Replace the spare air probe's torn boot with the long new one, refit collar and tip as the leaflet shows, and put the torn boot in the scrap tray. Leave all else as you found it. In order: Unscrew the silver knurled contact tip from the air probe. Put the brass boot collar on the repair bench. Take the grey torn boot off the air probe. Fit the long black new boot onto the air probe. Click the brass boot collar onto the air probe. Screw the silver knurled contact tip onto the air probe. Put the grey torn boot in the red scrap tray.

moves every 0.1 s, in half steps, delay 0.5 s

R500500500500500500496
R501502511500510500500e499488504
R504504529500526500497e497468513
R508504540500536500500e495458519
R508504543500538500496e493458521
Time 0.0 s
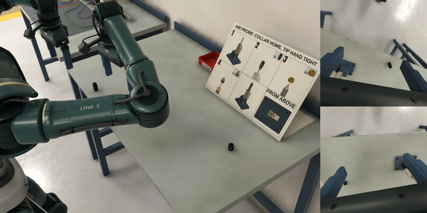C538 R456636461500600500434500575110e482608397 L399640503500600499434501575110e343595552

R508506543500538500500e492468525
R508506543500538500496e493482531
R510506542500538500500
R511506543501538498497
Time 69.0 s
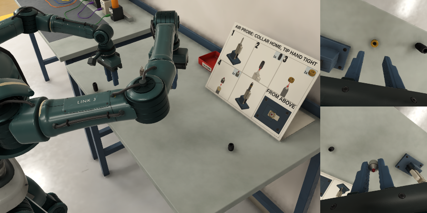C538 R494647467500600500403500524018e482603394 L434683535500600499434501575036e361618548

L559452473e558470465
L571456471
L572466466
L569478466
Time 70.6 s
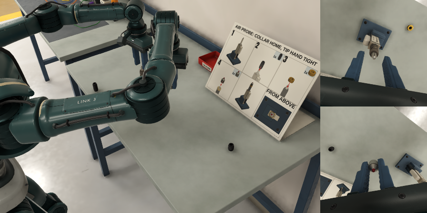C538 R494647467500600500403500524018e482603394 L466660520500600499434501575036e392607523

hold
L500506500
L500514500500500500497
L500524500
L500528500
L500524500e502506501
L500518503
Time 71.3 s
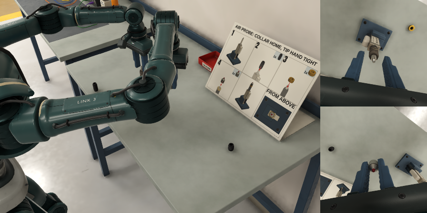C538 R494647467500600500403500524018e482603394 L467662520500600499434501575036e392608523

L499510502
L500504500
hold
L500498500500500500466
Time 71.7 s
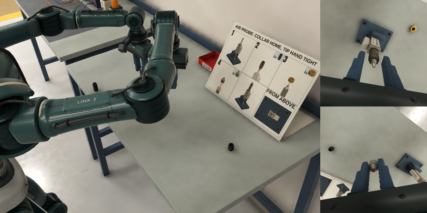C538 R494647467500600500403500524018e482603394 L467667520500600499434501575033e392611524

hold
L500500500
hold
hold
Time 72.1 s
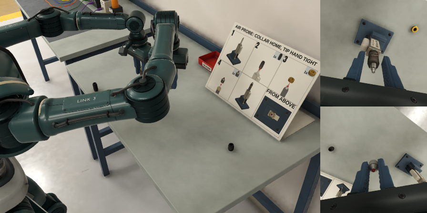C538 R494647467500600500403500524018e482602394 L466669520500600499434501575033e392611524

hold
L500498500
L500496500
hold
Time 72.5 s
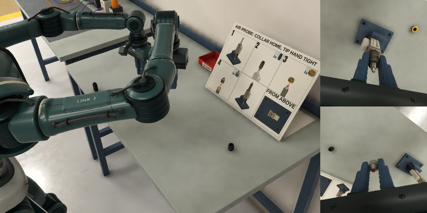C538 R494647467500600500403500524018e482602394 L466669520500600499434501575018e392611524

L500496500
L500494500
L500494500
L500496500
L500496500
L500496500
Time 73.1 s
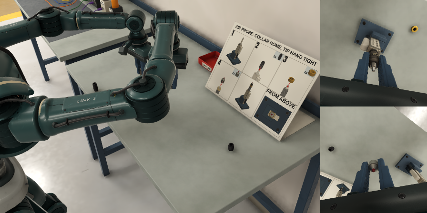C538 R494647467500600500403500524018e482602394 L466668520500600499434501575018e392611524

L500496500
L500496500
hold
hold
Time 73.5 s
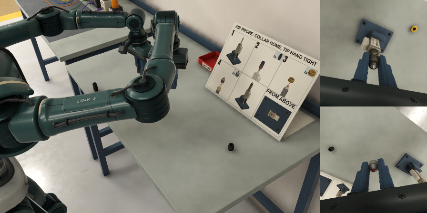C538 R494647467500600500403500524018e482602394 L467667520500600499434501575018e392610524

hold
L500496500
L500492500
L500490500
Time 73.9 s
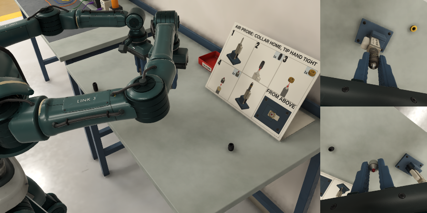C538 R494647467500600500403500524018e482602394 L467666520500600499434501575018e392610524

L500490500
L500490500
L500490500
L500490500
L500490500
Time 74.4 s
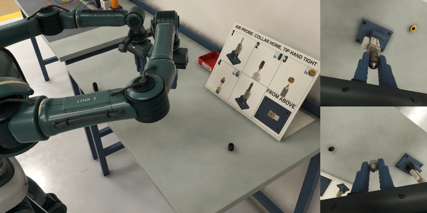C538 R494647467500600500403500524018e482602394 L467666520500600499434501575018e392610523

L500490500
L500490500
L500490500
L500492500
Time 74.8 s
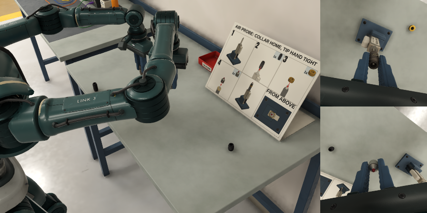C538 R494647467500600500403500524018e482602394 L467663520500600499434501575018e392609523

L500492500
L500490500
L500490500
L500490500
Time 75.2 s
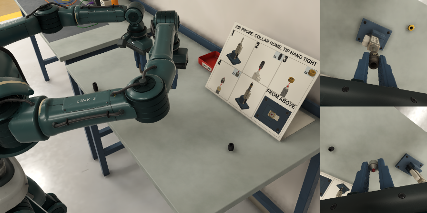C538 R494647467500600500403500524018e482602394 L467661520500600499434501575018e392607523

L500490500
L500490500
L500492500
L500494500
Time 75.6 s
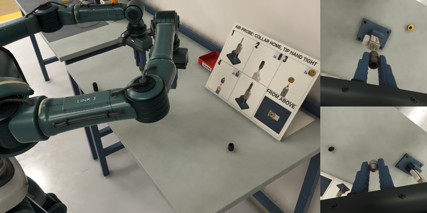C538 R494647467500600500403500524018e482602394 L467659520500600499434501575018e392607523

L500496500
L500494500
L500494500
L500494500
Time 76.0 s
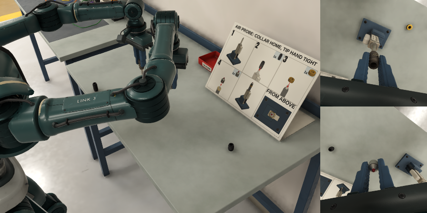C538 R494647467500600500403500524018e482602394 L467657520500600499434501575018e392606523

L500494500
L500494500
L500494500
L500494500
